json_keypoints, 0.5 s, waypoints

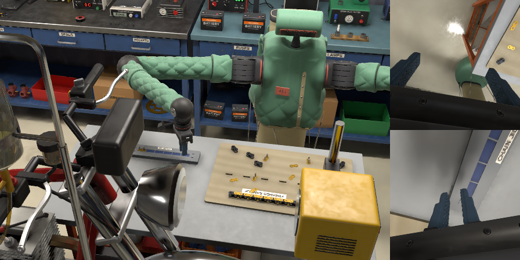R 623 -454 70, 0 0 -100, -89 -46 0, 20. L 647 425 280, 0 0 -100, 0 -100 0, 110. Base. Camera 2142 -201 1342, -79 -11 -60, -12 99 -1
{"right": {"points": [623.2, -453.3, 190.4, 640.9, -444.6, 70.4, 605.6, -462.7, 70.4]}, "left": {"points": [647.1, 425.2, 399.9, 646.9, 360.2, 279.9, 647.0, 490.2, 279.9]}, "base": [0.0, 0.0, 0.000]}

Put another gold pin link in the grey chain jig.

{"right": {"points": [670.4, -260.2, 190.3, 680.9, -243.8, 70.3, 659.8, -277.4, 70.4]}, "left": {"points": [647.0, 426.5, 398.7, 646.8, 361.5, 278.7, 646.8, 491.5, 278.7]}}
